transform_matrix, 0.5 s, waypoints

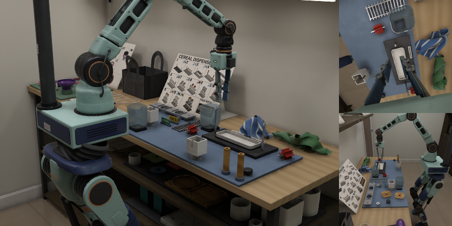R 565 -107 200, 0 -1 -100, 100 0 0, 30. Base. Camera -706 -1271 669, 62 73 -30, 76 -64 1
matrix: 0.004 1.000 0.005 0.565 1.000 -0.004 -0.006 -0.107 -0.006 0.005 -1.000 0.200; gripper: 0.030
base: 0.000 0.000 0.000

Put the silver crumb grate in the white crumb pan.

matrix: -0.005 1.000 0.001 0.570 1.000 0.005 0.002 0.069 0.002 0.001 -1.000 0.190
